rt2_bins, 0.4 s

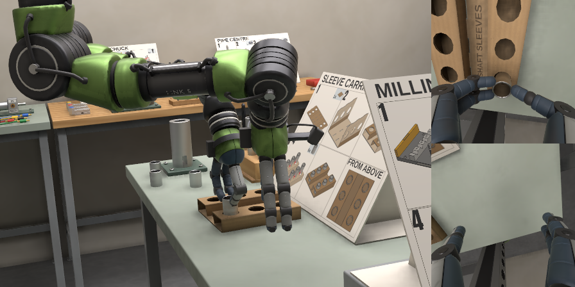R 377 -358 962, 0 0 -100, -34 -94 0, 126, tips 0 -75 145, 12 74 147, -12 74 147. L 407 -120 900, 1 5 -100, -9 -100 -5, 22, tips 0 20 129, 12 -19 130, -12 -20 131. Base. Camera -78 -1244 1284, 37 90 -21, 92 -39 -6

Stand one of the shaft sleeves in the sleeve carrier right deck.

0 128 128 128 128 128 128 1 128 128 128 128 128 128 128 128 128 128 128 116 127 128 128 215 128 133 130 128 126 130 128 125 130 128 128 128
